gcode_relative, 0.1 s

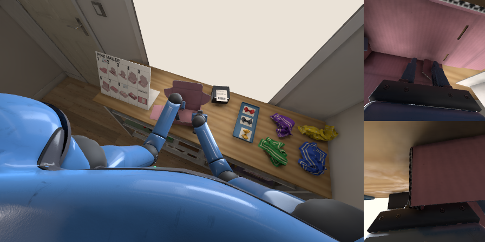R 578 9 27, 68 2 -74, -8 100 -5, 16. L 589 161 42, 39 3 -92, -8 100 -1, 40. Camera 86 15 824, 46 11 -88, 24 -97 0

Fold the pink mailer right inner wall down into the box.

T1 G91 G1 X0.1 Y0.0 Z1.5 A0.3 B0.1 C-0.1 S14.8
T2 G91 G1 X-2.5 Y1.1 Z0.5 A-0.1 B0.1 C-0.2 S39.7
